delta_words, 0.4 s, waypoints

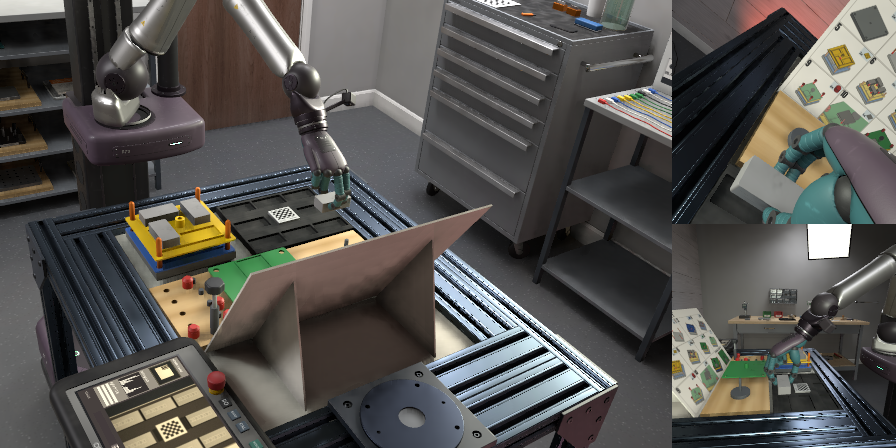R 53 715 1229, 0 100 1, 55 1 -84, 28, tips 15 26 124, 23 70 125, 7 69 125, -10 42 56, -22 42 51. Base. Camera 1643, 5 53 84, 100 -9 0

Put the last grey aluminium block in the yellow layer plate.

R left 35 up 37 near 18 ccw 1 tipright 1 close 15t503526491i499491498m499485495r500500500l500500500 B500500500
